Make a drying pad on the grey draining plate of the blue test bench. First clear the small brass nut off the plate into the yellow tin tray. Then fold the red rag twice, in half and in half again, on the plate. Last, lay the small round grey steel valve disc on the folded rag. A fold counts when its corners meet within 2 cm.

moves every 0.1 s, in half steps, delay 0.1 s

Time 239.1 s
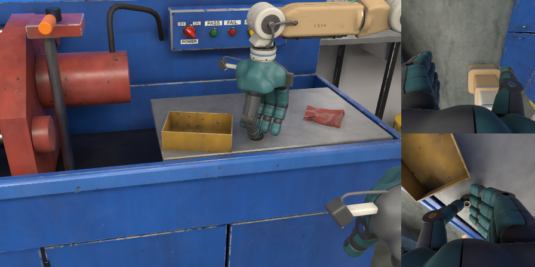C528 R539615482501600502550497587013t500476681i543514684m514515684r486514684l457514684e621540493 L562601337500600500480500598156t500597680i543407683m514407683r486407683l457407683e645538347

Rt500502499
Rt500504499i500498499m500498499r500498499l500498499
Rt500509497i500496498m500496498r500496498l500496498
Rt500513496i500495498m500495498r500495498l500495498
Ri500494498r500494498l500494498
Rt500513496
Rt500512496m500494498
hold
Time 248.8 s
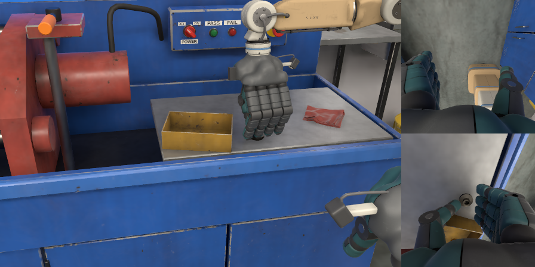C528 R539614482505599487536486408035t500468681i543529683m514529683r486529683l457529683e618536497 L562601337500600500480500598156t500597680i543407683m514407683r486407683l457407683e645538347

R508500500
hold
R506494499
hold
hold
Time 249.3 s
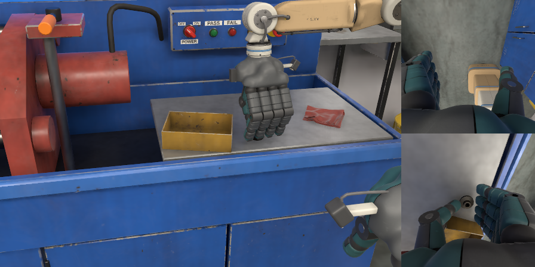C528 R539615482505599487536486408035t500468681i543529683m514529683r486529683l457529683e619537497 L562601337500600500480500598156t500597680i543407683m514407683r486407683l457407683e645538347

R506494499
R504494497t500503500i500498500m500498500r500498500l500498500
Rt500506500i500495500m500495500r500495500l500495500
hold
Rt500505500i500495500m500495500r500495500l500495500
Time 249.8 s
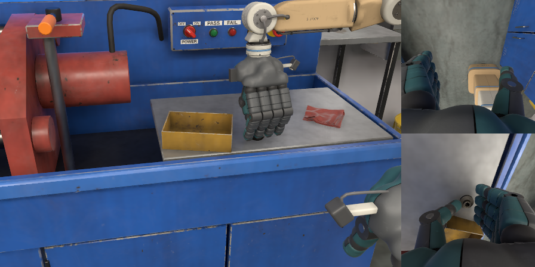C528 R539615482505599487536486408030t500470681i543526683m514526683r486526683l457526683e619536497 L562601337500600500480500598156t500597680i543407683m514407683r486407683l457407683e645538347

Rt500506500i500495500m500495500r500495500l500495500
Rt500506500i500495500m500495500r500495500l500495500
Ri500495500m500495500r500495500l500495500
Rt500506500i500495500m500495500r500495500l500495500
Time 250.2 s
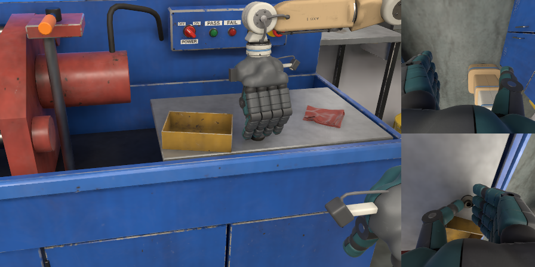C528 R539615482505599487536486408019t500476681i543521683m514521683r486521683l457521683e619536497 L562601337500600500480500598156t500597680i543407683m514407683r486407683l457407683e645538347

Rt500506500i500496500m500496500r500496500l500496500
Rt500506500i500496500m500496500r500496500l500496500
Rt500506500i500495500m500501500r500501500l500495500
Rt500501500i500495500m500501500r500501500l500495500
